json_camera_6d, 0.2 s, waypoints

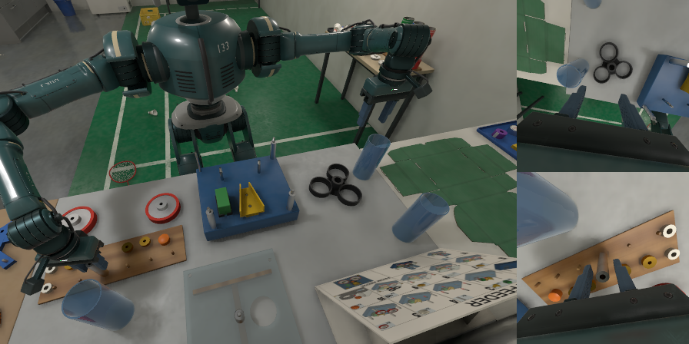R -430 245 606, -1 65 76, -99 8 -8, 38. L 325 -150 663, -1 65 76, -97 19 -18, 60. Base. Camera 693, 1 -65 -76
{"right": {"position": [-0.430, 0.245, 0.606], "rotation": [0.112, 0.753, -0.649, -0.994, 0.081, -0.077], "gripper": 0.038}, "left": {"position": [0.325, -0.150, 0.663], "rotation": [0.256, 0.733, -0.630, -0.967, 0.187, -0.176], "gripper": 0.060}, "base": [0.000, 0.000, 0.000]}

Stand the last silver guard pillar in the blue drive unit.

{"right": {"position": [-0.430, 0.246, 0.608], "rotation": [0.112, 0.753, -0.649, -0.994, 0.081, -0.077], "gripper": 0.038}, "left": {"position": [0.325, -0.149, 0.663], "rotation": [0.256, 0.733, -0.630, -0.967, 0.187, -0.176], "gripper": 0.060}, "base": [0.000, 0.000, 0.000]}
